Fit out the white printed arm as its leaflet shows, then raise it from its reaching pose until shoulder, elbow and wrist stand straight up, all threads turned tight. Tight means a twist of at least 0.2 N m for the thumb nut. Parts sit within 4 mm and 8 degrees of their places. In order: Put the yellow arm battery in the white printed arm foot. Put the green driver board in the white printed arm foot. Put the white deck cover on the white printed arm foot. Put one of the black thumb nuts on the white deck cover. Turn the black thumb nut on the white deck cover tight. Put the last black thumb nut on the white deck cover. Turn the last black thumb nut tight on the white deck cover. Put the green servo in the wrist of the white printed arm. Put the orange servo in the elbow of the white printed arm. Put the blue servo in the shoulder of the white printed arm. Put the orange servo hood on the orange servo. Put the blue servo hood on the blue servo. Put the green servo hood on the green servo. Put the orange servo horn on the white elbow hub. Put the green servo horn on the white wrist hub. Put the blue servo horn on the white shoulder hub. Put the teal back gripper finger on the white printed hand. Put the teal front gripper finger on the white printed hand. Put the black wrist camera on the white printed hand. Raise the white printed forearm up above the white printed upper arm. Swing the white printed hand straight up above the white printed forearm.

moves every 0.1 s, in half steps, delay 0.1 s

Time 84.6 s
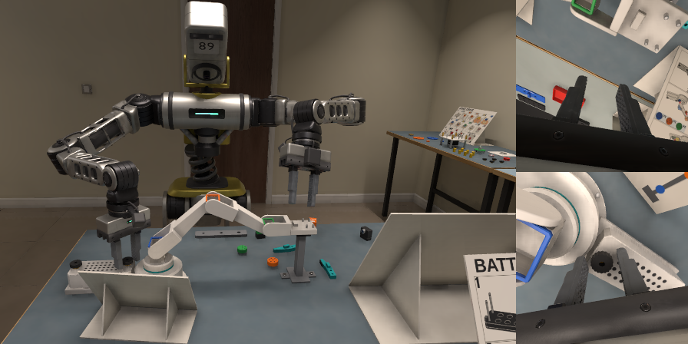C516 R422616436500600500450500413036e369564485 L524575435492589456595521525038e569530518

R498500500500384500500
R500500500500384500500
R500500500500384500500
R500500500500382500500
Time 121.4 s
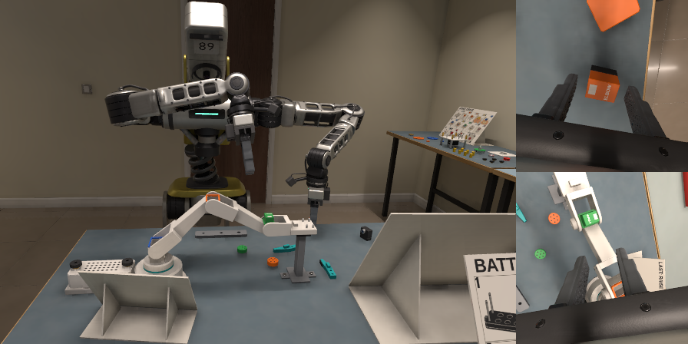C516 R494562454518589459502458409035e413529476 L547621514499600500517501599060e584540569

L500500500500500500460
L500500500502500500490
L500498500500500500490
L500498500500500500490
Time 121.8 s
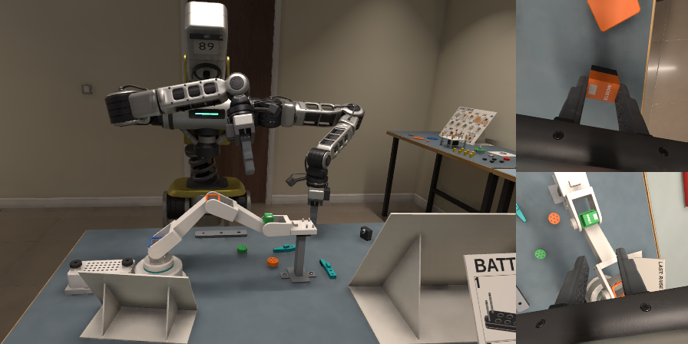C516 R494562454518589459502458409035e413529476 L547621514499600500516500599034e584540569

L500500500
hold
hold
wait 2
R482502516500482502500 L496472497
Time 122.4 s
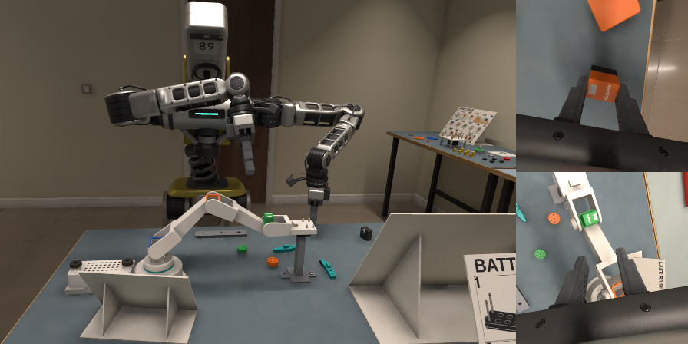C516 R494562454518589459502458409035e413529476 L547621514499600500516500599034e584540569

R460504537500464502500 L489442489500498500500
R436504554502452502500 L461430465498494498500
R422504568506448503500 L436434441498488498500
R417498575517458506500 L422436427498486498500
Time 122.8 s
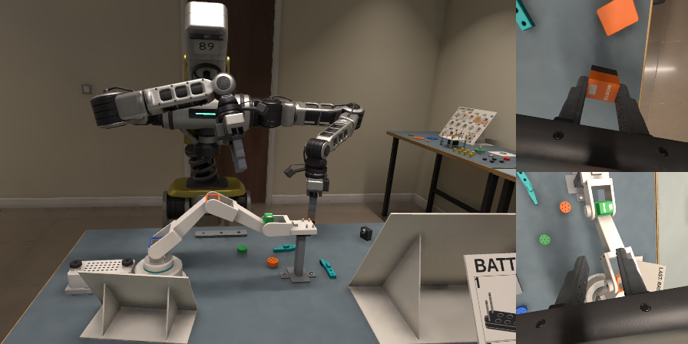C516 R486563461525590464522458412035e402531474 L543612510500600499514501599034e584540567

R413488577525476509500 L422436423498486500500
R413478581534506516500e462500505 L424436425496486500500e477462378
R417470581539534523500e477464507 L426434427498488500500e465450385
R427468578534546528500e482420514 L428430426498488498500e455454395
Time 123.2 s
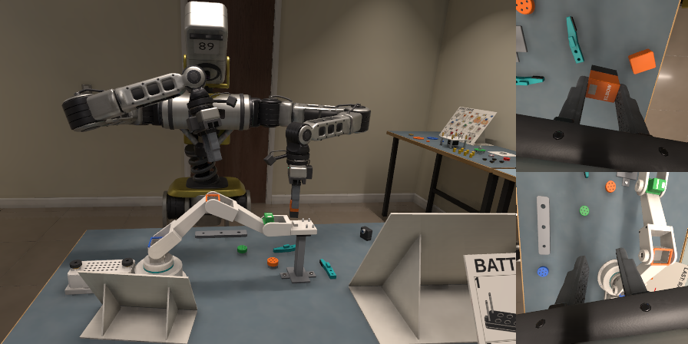C516 R468560478525595484539475411035e387532475 L526598495500600498504502600034e581537541

R437470572526546529500e484414520 L429430428498488500500
R453476558515538524500e494430519 L430428426500490500500
R469484540508528519500e494444517 L430428426500492500500
R484492520e498466512 L430428422500492500500
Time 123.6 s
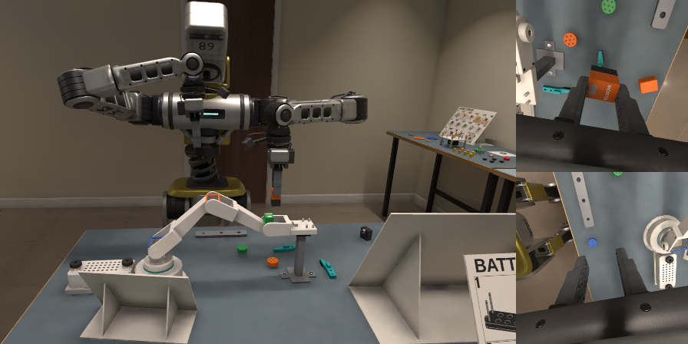C516 R455555493504600498512497401035e384517479 L510582479501600497495503600034e570527519

R495496507502504504500 L430428420500494500500
L428432420502496500500
L423440419502496502500
L415454420500496502500
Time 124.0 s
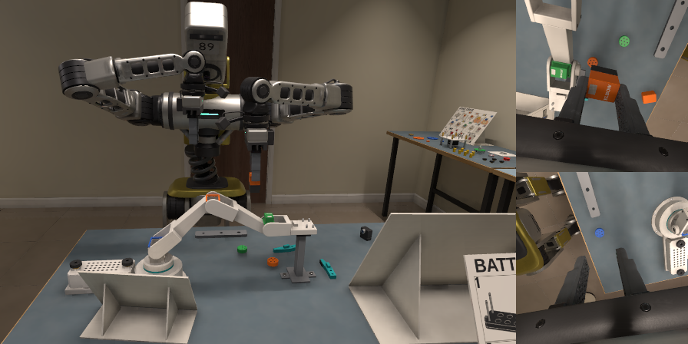C516 R453554496500600500506500400035e384512480 L495567462502600499491501600034e552519504

L414468424498496502500
L421486435499498504500
L439502449
L466520470
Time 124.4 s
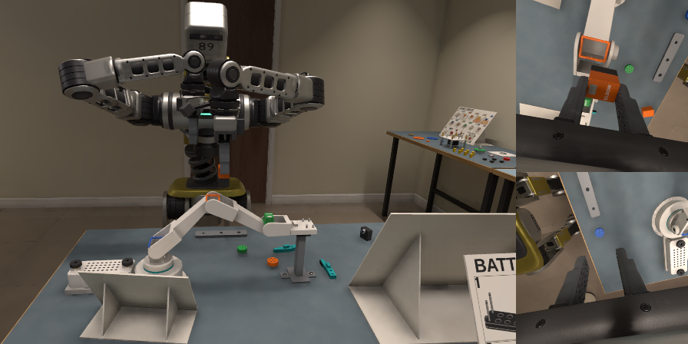C516 R453553496500600500506500400035e384512480 L476559447500600500488500599034e529516494

L491530489
L502524498
hold
hold
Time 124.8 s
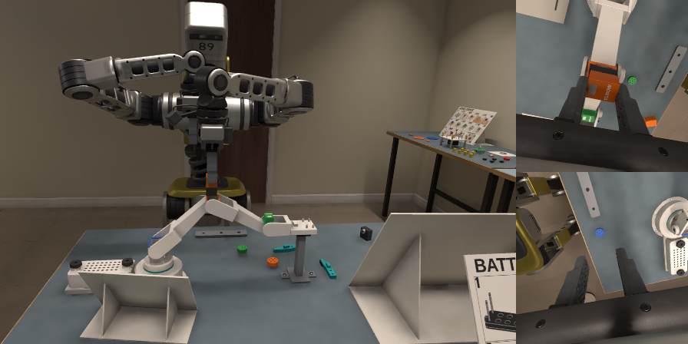C516 R453553496500600500506500400035e384512480 L472564443499600500488500599034e524519492

hold
L502502500498498502500
L504506500
L504510500
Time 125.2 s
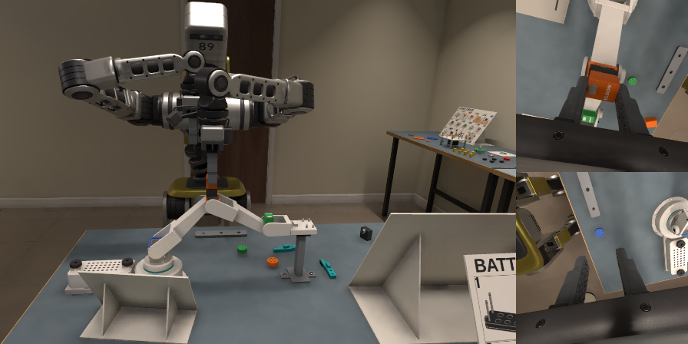C516 R453553496500600500506500400035e384512480 L472564443499600499488501599034e525519492

L502512500
L500512500
L500512500
L500510500
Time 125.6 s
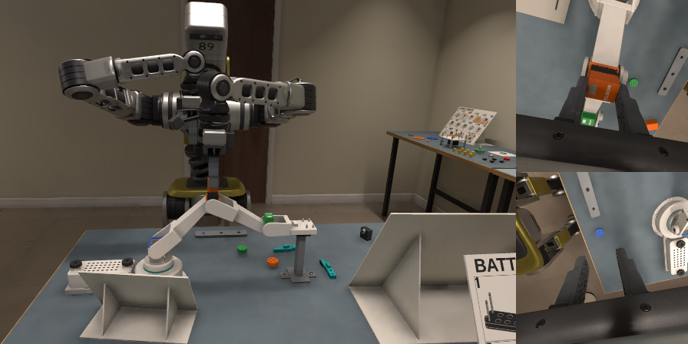C516 R453553496500600500506500400035e384512480 L472567443498600499487501599034e526520492

L500510500
L500510500
L500512500
L500512500
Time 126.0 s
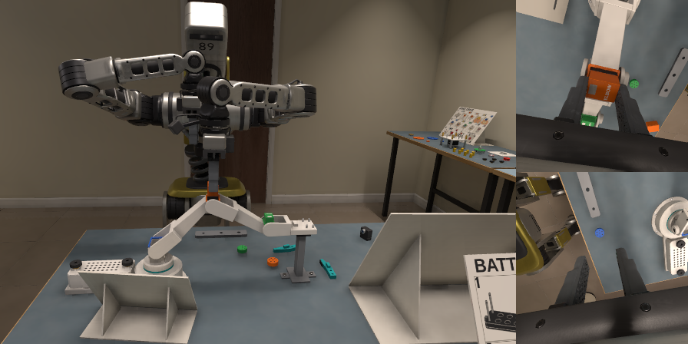C516 R453553496500600500506500400035e384512480 L472569443498600499487501599034e526521491

L500510500
L500510500
L500510500
L500510500
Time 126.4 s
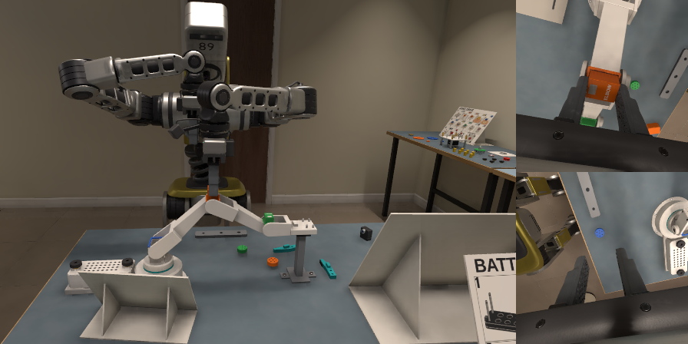C516 R453553496500600500506500400035e384512480 L472571443498600499487501599034e527523491

L500512502
L500516502500500502500
L500522502
L500500500500500500500
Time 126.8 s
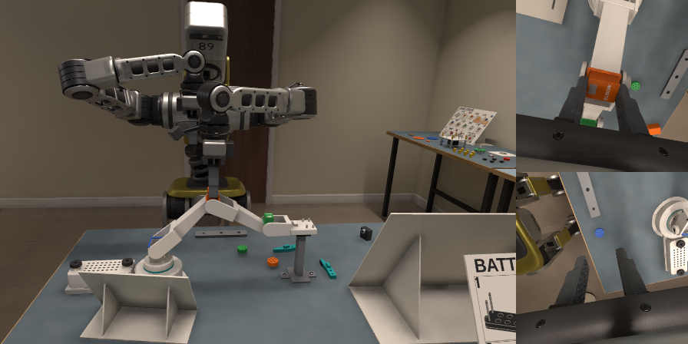C516 R453553496500600500506500400035e384512480 L472572443498600499487501599034e527523491

hold
hold
hold
hold
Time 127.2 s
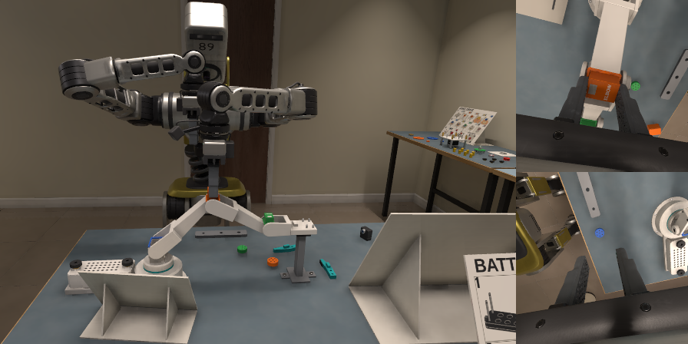C516 R453554496500600500506500400035e384512480 L472572443498600499487501599034e527523491

hold
L500500502500500500517
hold
hold
hold
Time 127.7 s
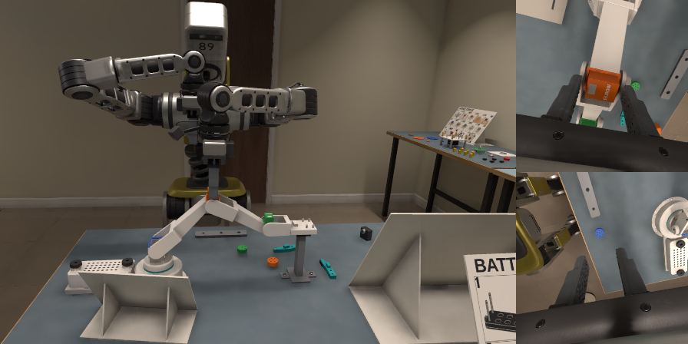C516 R453553496500600500506500400035e384512480 L472572443498600499487501599051e527523491

L502498500500498500500
L515486504502492500500
L532478514504484500503
L564490528506468499500
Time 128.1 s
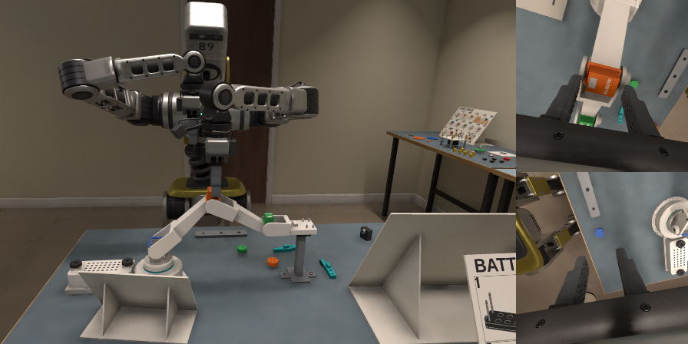C516 R453553496500600500506500400035e384512480 L474570444498600499483500599051e528522492

L594510541510452497500
L611520547511444495500
L613522546513440492500
L611524547513438492500
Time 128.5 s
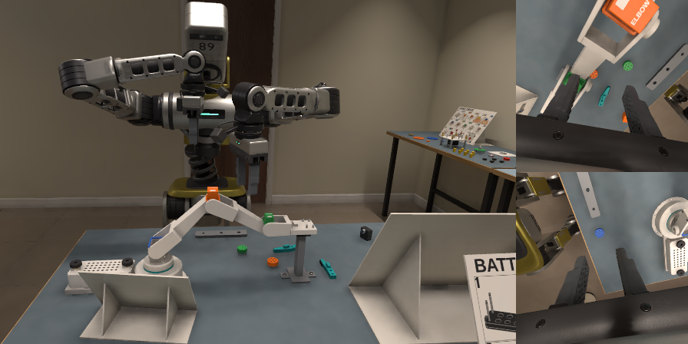C516 R453553496500600500506500400035e384512480 L495572452500600506450495586054e544522498

L610526545513438492500
L613530546515434490500
L611532547515430490500e559510555
L607534547515430490500e553512556
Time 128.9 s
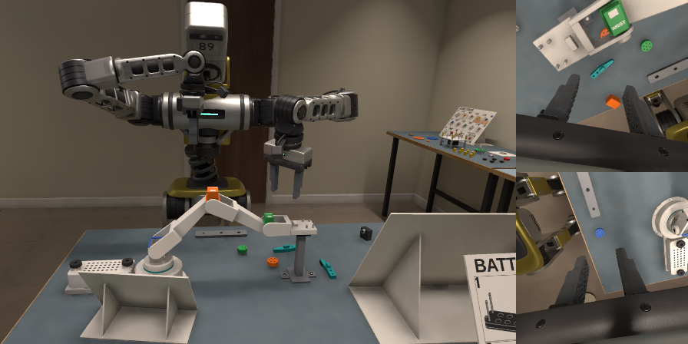C516 R453553496500600500506500400035e384512480 L519578462501599516415493551054e560525509

L605534547515432492500e550516558
L603536548511440495500e548520564
L601536550507452495500e545522567
L601536550506464497500e539518568
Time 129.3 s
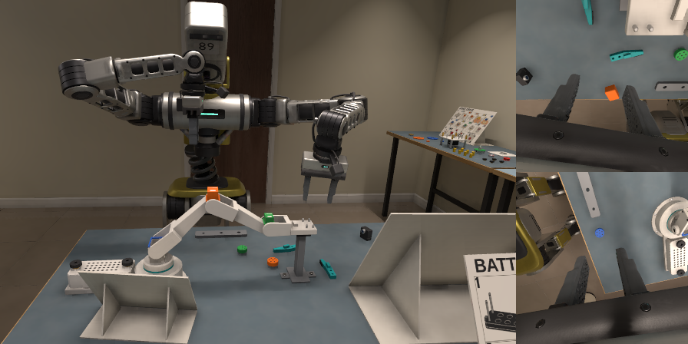C516 R453554496500600500506500400035e384512480 L542586471496597524400495505054e572529522

L603532550504470498500
L603530550501474496500
L603532552501476496500
L605532551502478498500
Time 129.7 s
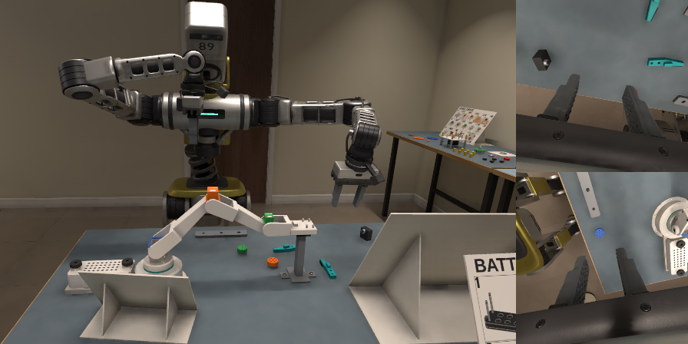C516 R453553496500600500506500400035e384512480 L564593482493596526401497483054e580533537

L605530551500480498500
L603530552500480498500
L603532552501480496500
L603534550501480496500
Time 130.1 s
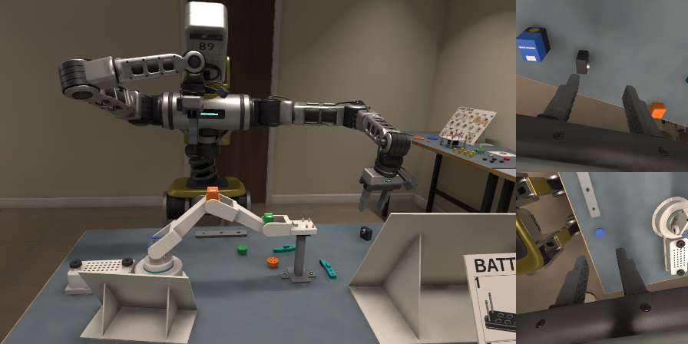C516 R453553496500600500506500400035e384512480 L587600493489596525406498467054e583536549

L601534548500482496500
L590530545500484498500
L573528537500488498500
L543530525500492498500
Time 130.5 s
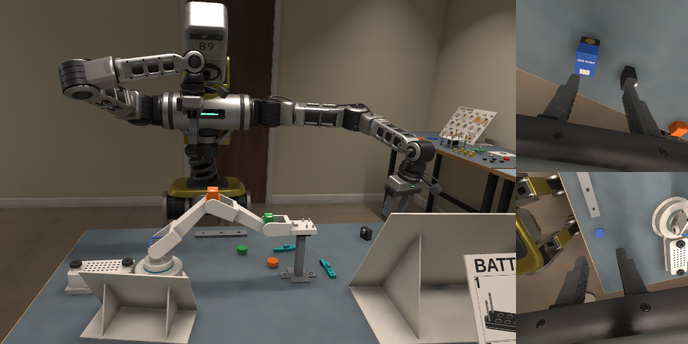C516 R453553496500600500506500400035e384512480 L608606503488596523411499455054e584539553

L514532514
L501520506
L498506500
hold
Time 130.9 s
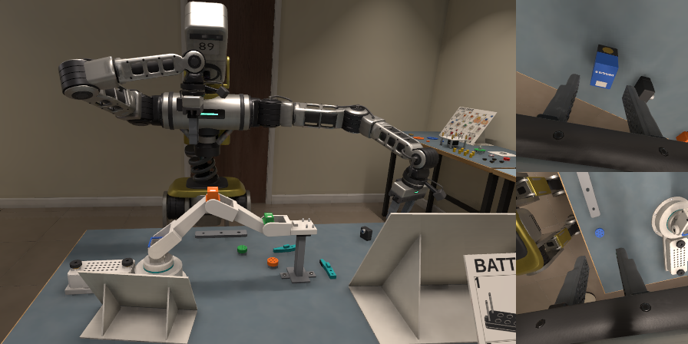C516 R453553496500600500506500400035e384512480 L611612506488597523412500453054e584540553

hold
hold
L500500500
L500510500500502500500
L498526502
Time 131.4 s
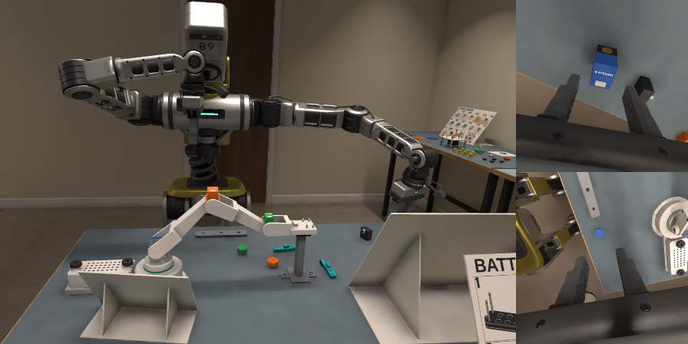C516 R453553496500600500506500400035e384512480 L611612505488597523412500453054e584540553

L497534504500502498500
L497532506500502498500
L499524504
L498512502
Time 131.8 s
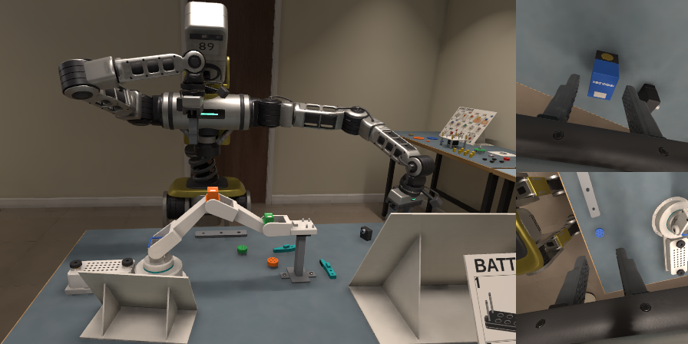C516 R453553496500600500506500400035e384512480 L610618506489597523411501455054e584541553

L500504500
L500500500
hold
L500500500500500500460
L500500500500500500460
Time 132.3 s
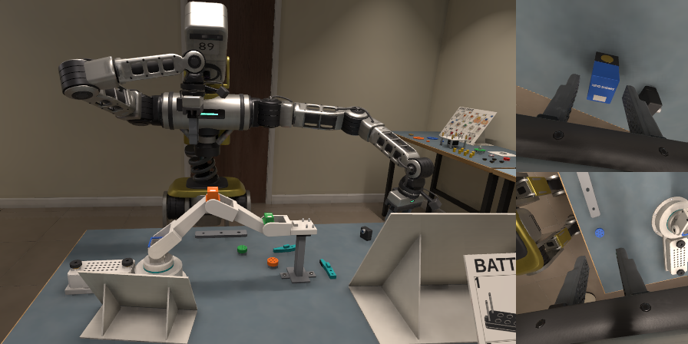C516 R453553496500600500506500400035e384512480 L610619507489597523411501455054e584541553

L500500500500500500460
L500500500500500500490
L500500500500500500490
L500500500500500500490
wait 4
R473498511 L499472490500502502500
R443496525 L492444481500506504500e501484496
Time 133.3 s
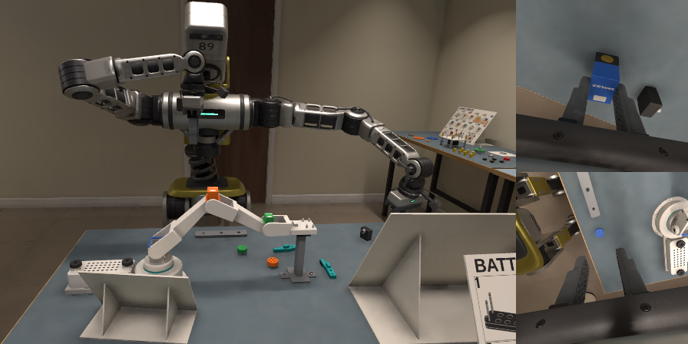C516 R453553496500600500506500400035e384512480 L610619507489597523411501455030e584541553

R414494537 L457432465500518512500e500482488
R399492545 L420436456501530520500e500486482
R397494545 L397442452499540524500e496490482
R404494540 L390446457495544527500e496490484
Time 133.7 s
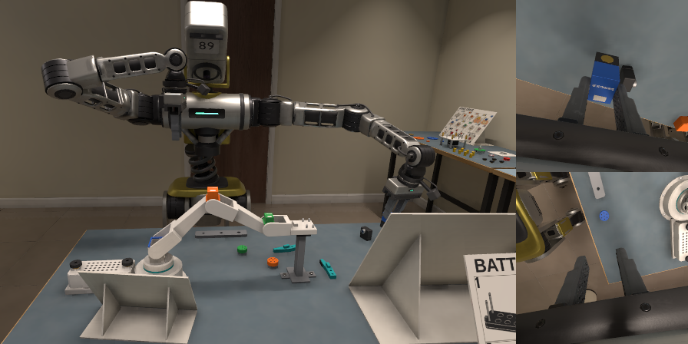C516 R437552503500600499506499400035e368513485 L601607500484596525406493467030e583538551

R425494532 L386450460491546525500e496488486
R450496520 L385454464489548524500
R475498509 L383458466485550524500
L381460469481552523500
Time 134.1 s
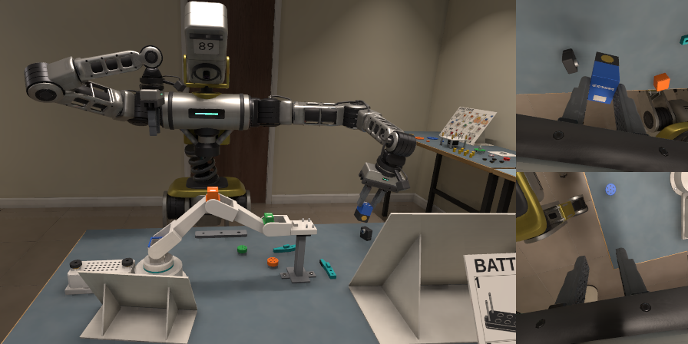C516 R420551510500600499506499400035e353516494 L577596492476593527403475501030e583536548

L380462473478552521500
R500500500 L376464479476554519500
L377468481474556517500e493486475
L377470483474558515500e490484465
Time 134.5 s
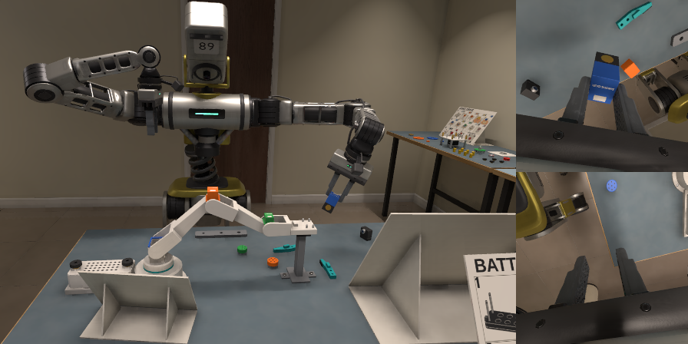C516 R420551511500600500506500400035e352516495 L551587487472593523416465542030e582535544

L377470481471560514500e487486457
L377472481469560512500e482486450
L378474479469562510500e477484442
L378476477468562506500e467480432
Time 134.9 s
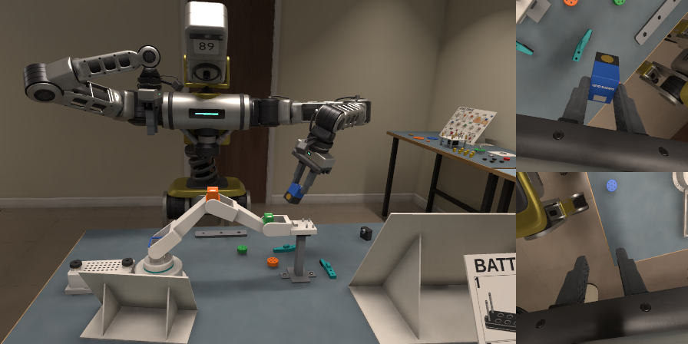C516 R419551511500600500506500400035e352516495 L525581483472595516448471580030e579531535

L378478475468564504500
L378478473468566502500
L377480469468568498500
L378482463467570496500
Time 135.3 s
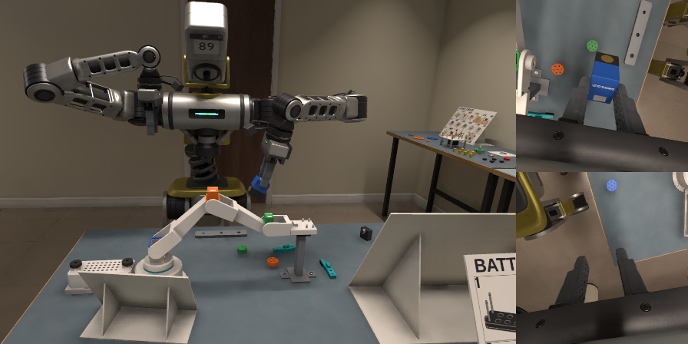C516 R419551511500600500506500400035e352516495 L499576479475597506493492599030e569527519

L381482454469572492500e407474417
L387484448470572488500e394474423
L390486439470574484500e385478432
L395490431471574481500e380482444
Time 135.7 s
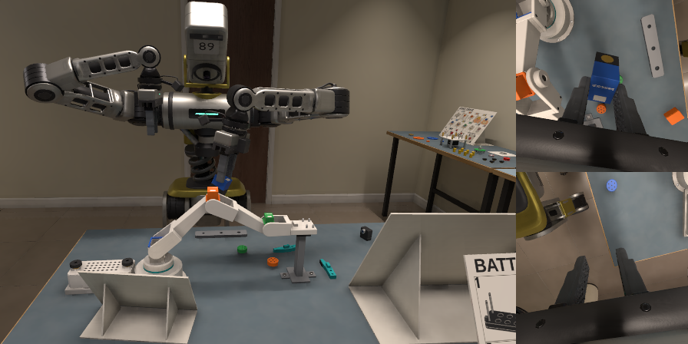C516 R419551511499600500506500400035e352516495 L473573470482598496546512588030e549522501

L403496421473574477500
L411504414474574473500
L422520409478570470500
L434538409482562470500
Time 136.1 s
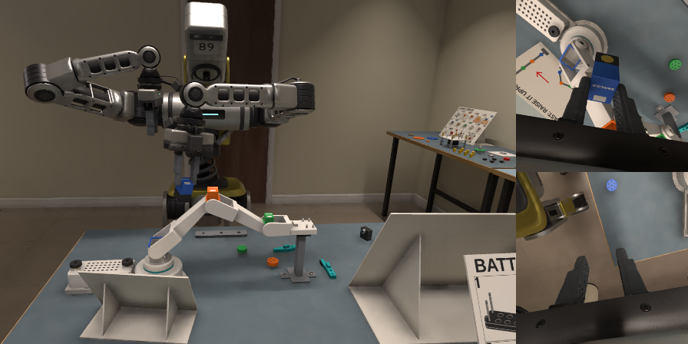C516 R419551511499600500506500400035e352516495 L451572454493598484587514547030e521520491

L457554429487544477500
L476562457492526487500
L493556479495510495500
L501542492498502498500
